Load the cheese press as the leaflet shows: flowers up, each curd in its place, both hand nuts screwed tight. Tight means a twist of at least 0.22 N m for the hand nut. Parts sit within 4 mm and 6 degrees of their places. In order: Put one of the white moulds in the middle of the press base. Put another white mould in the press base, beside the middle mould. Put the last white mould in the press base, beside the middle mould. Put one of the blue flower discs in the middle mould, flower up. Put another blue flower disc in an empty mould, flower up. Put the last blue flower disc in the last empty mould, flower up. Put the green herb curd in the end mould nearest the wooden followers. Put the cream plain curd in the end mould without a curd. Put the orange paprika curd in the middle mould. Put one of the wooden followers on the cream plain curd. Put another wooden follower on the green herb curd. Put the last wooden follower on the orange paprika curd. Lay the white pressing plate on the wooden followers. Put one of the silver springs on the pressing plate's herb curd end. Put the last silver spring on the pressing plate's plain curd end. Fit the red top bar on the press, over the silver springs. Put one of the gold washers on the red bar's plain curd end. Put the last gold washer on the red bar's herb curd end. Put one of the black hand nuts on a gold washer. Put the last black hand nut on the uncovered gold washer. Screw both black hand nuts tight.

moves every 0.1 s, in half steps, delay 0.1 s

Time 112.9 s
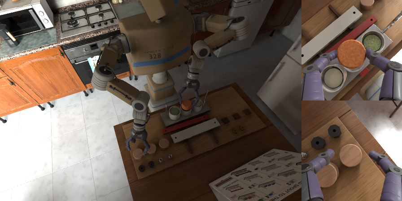C555 R466723322483585450406500533070t500456646i500543647e437637379 L538705385481581444406500533050t500533646i500467646e598625438

R500528503 L502516509
R500518503500500500500 L501514504
R501512504t500506500i500494500 L501514504
R501504504t500512500i500488500 L500512503
Rt500512500i500488500 L500512503
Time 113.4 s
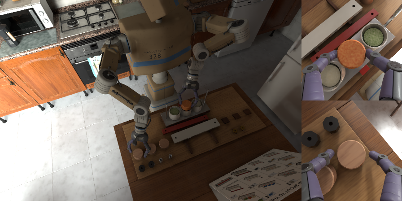C555 R466731322482585450406500533064t500459646i500540647e439642378 L538711387481581445406500533050t500533646i500467646e598629437

Rt500501500i500498500 L500512503
R500496503t500503499i500493499 L500508503
Rt500509498i500485497 L503502503
Rt500513497i500480495 Lt500489498i500516497
L501498504t500496499i500505499
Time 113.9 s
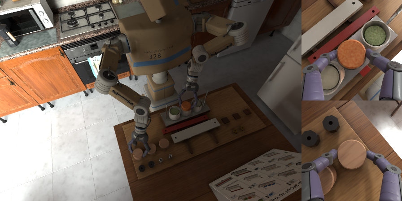C555 R466731322483585450406500533052t500465646i500534647e438642378 L538714387481581444406500533050t500533646i500467646e598630436

Rt500516497i500480495 L500498503t500501500i500499500
Lt500503500i500497500
Lt500505500i500495500
Rt500515497 Lt500509500i500491500
Li500493500
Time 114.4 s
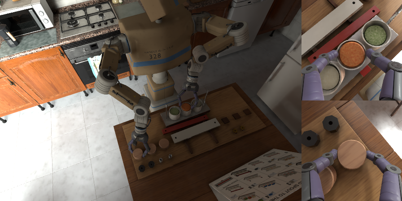C555 R466731322483585450406500533051t500466646i500534646e438642378 L538714387481581444406500533057t500537646i500464646e598631436

Lt500504500
Li500499500
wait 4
R503494503
R504494504
hold
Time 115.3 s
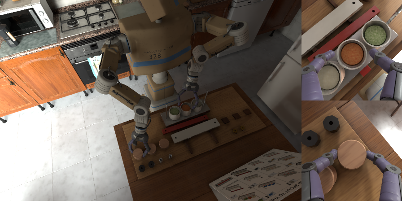C555 R466731322483585450406500533051t500466646i500534646e439642378 L538714387481581444406500533070t500544646i500457646e598631436

hold
hold
R500488503 L500490503
R500478503 L503480503
R504460504500496500500 L510466502
R514446506500490500500 L520456498
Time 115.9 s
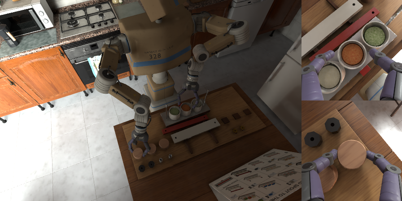C555 R467728323483585450406500533051t500466646i500534646e438641379 L539711387481581444406500533070t500544646i500457646e598629437

R536436511500482500500 L539446495
R556432517501474501500 L557438495
R568440525501468501500 L572438497
R569450532500464500500 L584444500
R567460536500464500500 L589450504e564488566
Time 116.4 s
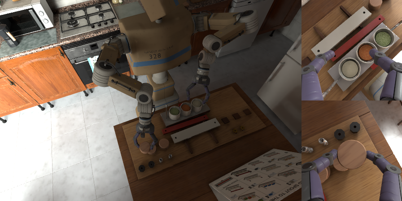C555 R479713326494585448401500511051t500466646i500534646e439631381 L552697385481581444406500533070t500544646i500457646e609622446

R564466539500464500500 L590458508e560494567
R560472540500464500500 L594468512e557504567
R557476540500464500500 L596474514500500500500e554512567
R554480540501464499500 L591484518e546516563
R553482541501464499500e505486506 L585490520
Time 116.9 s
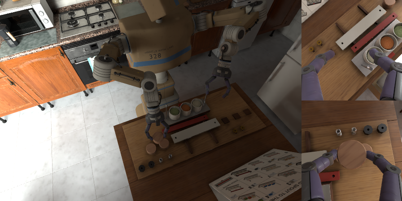C555 R496706336511585448402499478051t500466646i500534646e440626382 L577688387480581444406500534070t500544646i500457646e625622465

R553484544501462499500 L574496520
R550486544500462500500 L561500518
R547488544500464500500 L546504515
R547488547501464499500 L535504515
R548490548501464499500 L522502510
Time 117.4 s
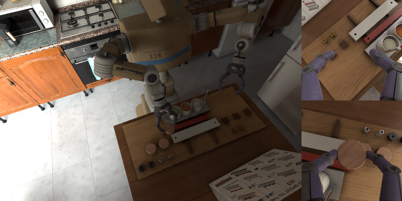C555 R511702348527585455415499447051t500466646i500534646e442622384 L595689392480581444406500534070t500544646i500457646e634626478

R548492548501462499500 L514500506
R547494549500462497500
R547494552500464497500
R548494554500464500500
R551496557500464500500
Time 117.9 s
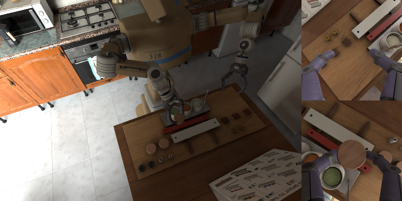C555 R525701361541585467438500422051t500466646i500534646e444622384 L598689393480581444406500533070t500544646i500457646e635628481

R550498560501464499500
R553500565501464499500
R554502567501464499500e539502508
R553502568500468500500
R546504564500472500500
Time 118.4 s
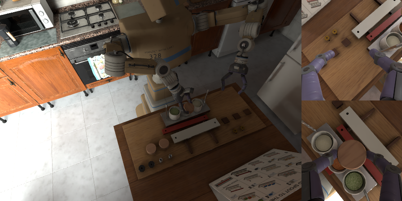C555 R542702379550585484469500405051t500466646i500534646e455623386 L598689393480581444406500533070t500544646i500457646e635628481

R541506558501478499500
R532506544500484497500
R521506535500490497500
R511506525500492500500
R506504513500496500500
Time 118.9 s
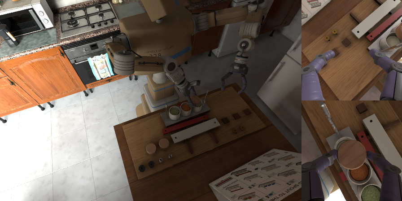C555 R550704390552585491482500402051t500466646i500534646e462624388 L598689393480581444406500533070t500544646i500457646e635628481

hold
R497498503
hold
hold
hold
hold
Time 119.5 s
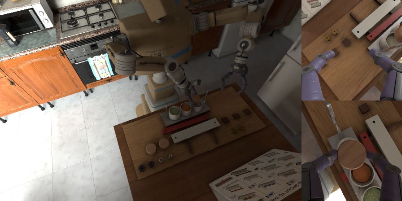C555 R550705391552585491483500401051t500466646i500534646e463625388 L598689393480581444406500533070t500544646i500457646e635628481

R496498501
R494498500 L496496501
hold
R496498501
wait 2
R504498504
R511502506
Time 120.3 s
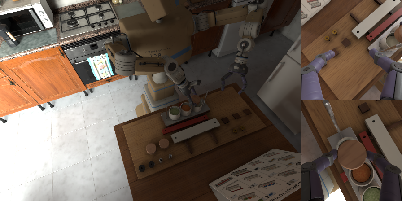C555 R550705391552585491483500401051t500466646i500534646e463625388 L597689393480581444406500533070t500544646i500457646e635628481

R517510507
R518516508
R511516506
R504514504
R498512504
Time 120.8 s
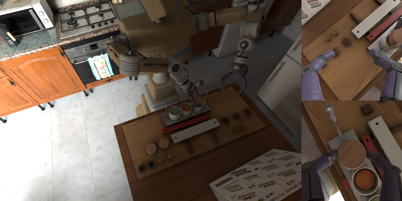C555 R554709392552585491483500401051t500466646i500534646e468628389 L598689393480581444406500533070t500544646i500457646e635628481

R497510503
R497512500
R497512500
R496510501
R496508501
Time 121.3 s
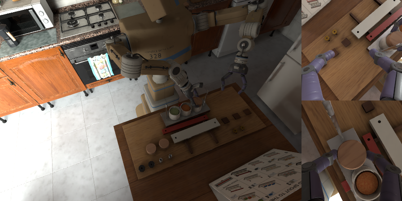C555 R555713392552585491483500401051t500466646i500534646e468631388 L597689393480581444406500533070t500544646i500457646e635628481

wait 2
Rt500511498i500485497
Rt500504499i500495499
Rt500499500i500501500
Rt500497500i500503500
Rt500495500i500505500
Rt500491500i500509500
Rt500493500i500507500
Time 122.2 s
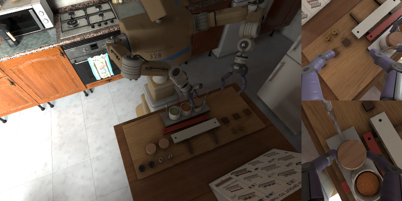C555 R554714392552585491483500401058t500462646i500537646e468631388 L597689393480581444406500533070t500544646i500457646e635628481

Rt500496500
R497496503
R497490503
R499480501
R497472500
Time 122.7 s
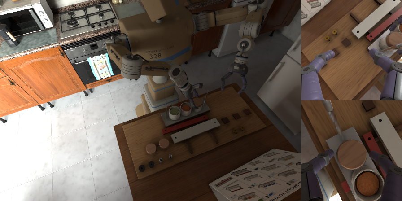C555 R555713393552585491483500401071t500456646i500543646e468631388 L597689393480581444406500533070t500544646i500457646e635628481

R494468503
R483466505
R471460504
R452456497
R435452491
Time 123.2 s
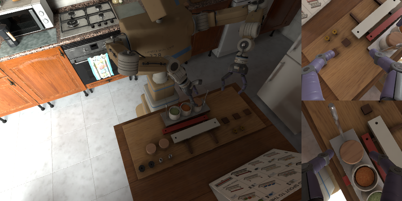C555 R552705393552585491483500401071t500456646i500543646e465625388 L598689393480581444406500533070t500544646i500457646e635628481

R422448481
R417450473
R417454467
R424460466
R434468468
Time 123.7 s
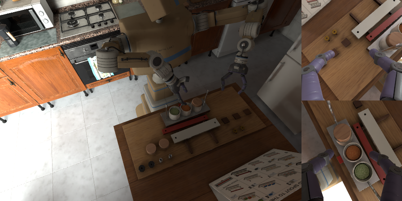C555 R533693387553585491483500401071t500456646i500543646e443618386 L597689393480581444406500533070t500544646i500457646e635628481

R442474471e442490507
R453478478
R463484482
R475490487
R484494491
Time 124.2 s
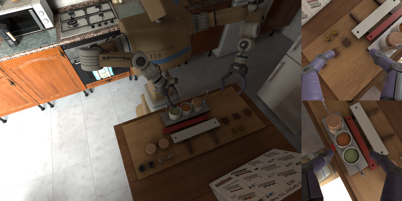C555 R518687379553585491483500401071t500456646i500543646e427616388 L597689393480581444406500533070t500544646i500457646e635628481

hold
hold
hold
hold
R497498503 B500500499
B499495489
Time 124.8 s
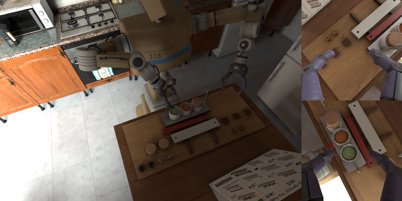C555 R517686378552585491483500401071t500456646i500543646e426616388 L597689393480581444406500533070t500544646i500457646e635628481

B496486472
L492496500 B493478456
B491474446
B492475447
B494480459
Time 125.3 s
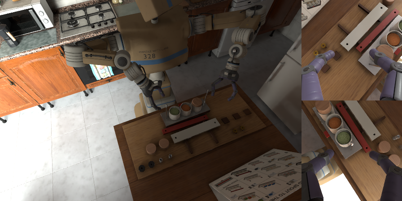C555 R496686377551585485472500404071t500456646i500543646e406616397 L577689382474581447410500544070t500544646i500457646e625627465

B497488476
hold
hold
hold
hold
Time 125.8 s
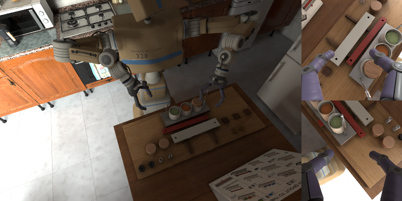C555 R483686377549585481464500407071t500456646i500543646e395616404 L564689375470581449414500551070t500544646i500457646e618628454

L493496502
L490500497
L483504490
L470508477
L455514466
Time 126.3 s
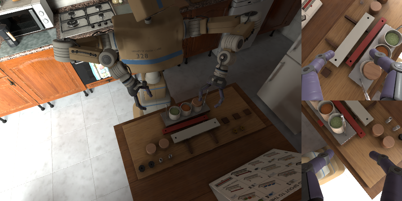C555 R482686377550585481464500407071t500456646i500543646e395616404 L562690374470581449414500551070t500544646i500457646e617628453

L439520454
L425526446497500500500
L418530443
L415532443496500502500
L415532443
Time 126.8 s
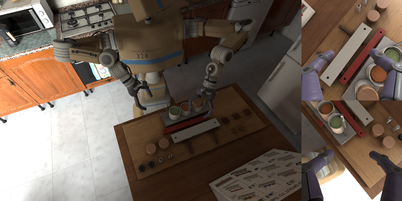C555 R482686377549585481464500407071t500456646i500543646e395616404 L544697360470581449414500551070t500544646i500457646e601629432

L415534446496500502500
L413536447495500504500
L416536449493500502500
L416538455
L422536461494500501500
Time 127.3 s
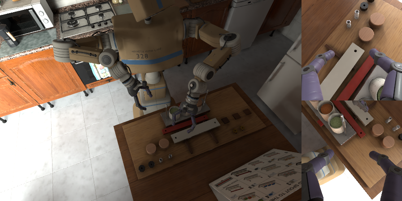C555 R482686377550585481464500407071t500456646i500543646e395616404 L524707346468579448414500552070t500544646i500457646e584636420

L430534467
L441530475496500502500
L453526482496500502500
L466520489
L478516496
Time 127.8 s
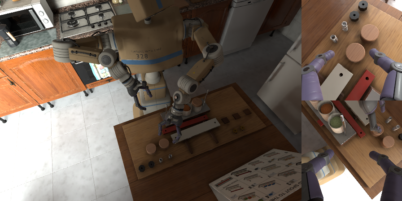C555 R482686377550585481464500407071t500456646i500543646e395616404 L505717337467577446415500552070t500544646i500457646e564645414

L490510500
L499502502
L500498503
hold
hold
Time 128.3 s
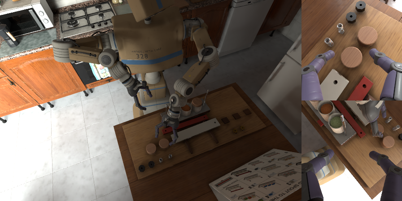C555 R482686377550585481464500407071t500456646i500543646e395616404 L503719336467577445414500552070t500544646i500457646e562647413

hold
hold
hold
L505498504
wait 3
L502506504
L502518504499502502500
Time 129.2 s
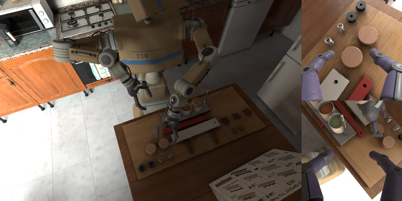C555 R482686377550585481464500407071t500456646i500543646e395616404 L503719336467577445414500552070t500544646i500457646e562647413

L502532504
L503542502
L503538502
L502528504
L502518504
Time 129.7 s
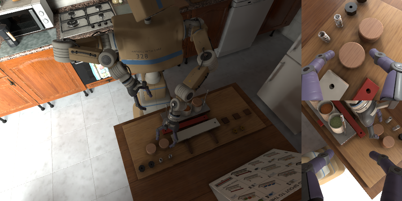C555 R482686377550585481464500407071t500456646i500543646e395616404 L503729336466577445415500553070t500544646i500457646e562653413

L500510503
L499504504
hold
L502498504
Lt500494500i500506500
Lt500488500i500512500
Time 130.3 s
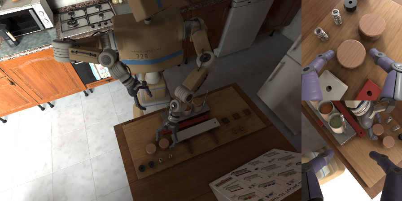C555 R482686377550585481464500407071t500456646i500543646e395616404 L503731336466576445415500553070t500544646i500457646e561655413

Lt500488500i500512500
Lt500499500i500502500
Lt500496499i500508499
Lt500490498i500516497
Lt500486497i500520495
hold
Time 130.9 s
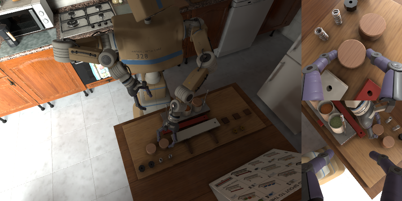C555 R482686377550585481464500407071t500456646i500543646e395616404 L503731336466576445415500553052t500535646i500466647e561655413

Lt500485497i500521495
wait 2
R504498495 L500488503
R504500485500502500500 L502480504
R506506469498506499500 L508474506
R508512453498508496500 L513468510
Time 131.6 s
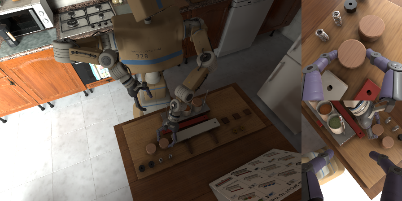C555 R483687374550585481463501407071t500456646i500543646e396617403 L503729337466577445415500553051t500534646i500466646e563653413

R509520434498512496500 L522454517
R508526423496516495500 L531444526
R509532414495520494500 L542430534
R508538413493522492500 L548422543
R505544416493522492500 L548420549
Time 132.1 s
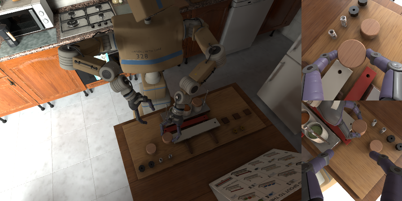C555 R485694354550582473451501413071t500456646i500543646e402625398 L511715342466576445415500552051t500534646i500466646e576641416

R504550418493522492500 L549418554
R501554426493518492500 L548426559
R499556434494516495500 L543432565
R496554449495514496500 L535446569501500498500e546458539
R495548466495510496500 L524466568e533468532
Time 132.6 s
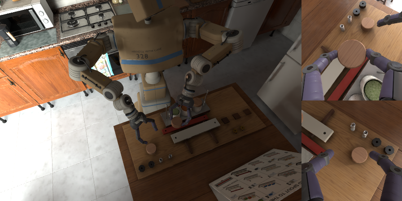C555 R485709334549578462438500422071t500456646i500543646e408638393 L523696357466576444415500552051t500534646i500466646e592628427

R493542480495506496500 L511488566e526486522
R493534490497504498500 L499508562e514498511
R492522497 L488528553
R494514501 L482538544
L480538533
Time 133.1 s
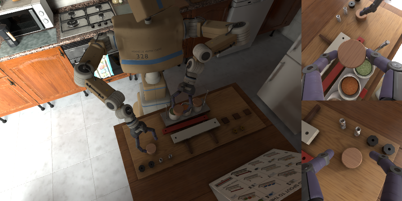C555 R484718329548577458434500425071t500456646i500543646e409644392 L524698372467576444415501552051t500534646i500466646e595627429

L483534522
R500498503 L489524512
L494514508
hold
hold
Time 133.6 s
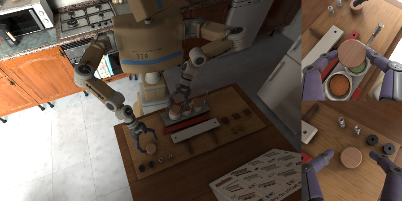C555 R484719329548577458434500425071t500456646i500543646e409644392 L521705376467576445415501552051t500534646i500466646e594631427

hold
hold
hold
L499498502
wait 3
R499506504 L499500512
R499518504500502500500 L500502520
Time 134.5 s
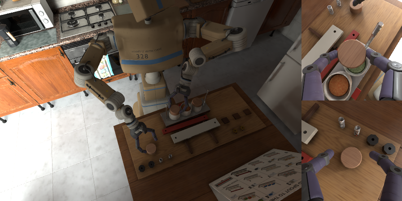C555 R484719329548577458434500425071t500456646i500543646e409644392 L521705376467576445415500552051t500534646i500466646e593631427

R498534503 L502512524
R499542502 L502520521
R500540503 L502522514
R500528503 L500516507
R498518503 L499516504
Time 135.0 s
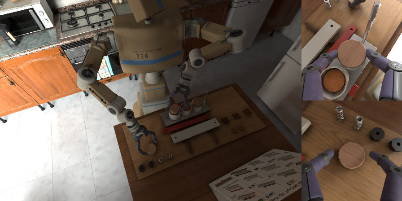C555 R484729329548577458434500425071t500456646i500543646e410651391 L521710381467576445415500552051t500534646i500466646e594634426

R498510503t500506500i500494500 L499514502
R500504503t500512500i500488500 L500512503
R500500503t500512500i500488500 L500510503
Rt500501500i500498500
Rt500503499i500494499
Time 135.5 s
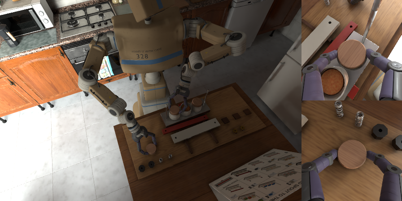C555 R484731329548577457434500425054t500465646i500536647e410652391 L521714381466576445415500552051t500534646i500466646e594637425

Rt500509498i500486497
Rt500514497i500480496
Lt500489498i500515497
Rt500515497i500480496 Lt500496499i500505499
Lt500501500i500499500
Lt500503500i500497500
Lt500505500i500496500
Lt500509500i500491500
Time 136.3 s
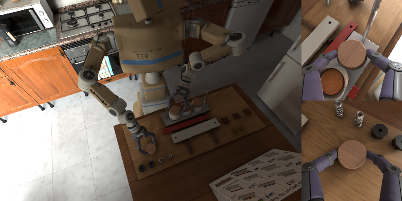C555 R483731329548577457434500425051t500466646i500534646e411652391 L521714380466576445415500552056t500537646i500464646e594637425

Lt500507500i500493500
Lt500504500
hold
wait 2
L498488503
L498478503
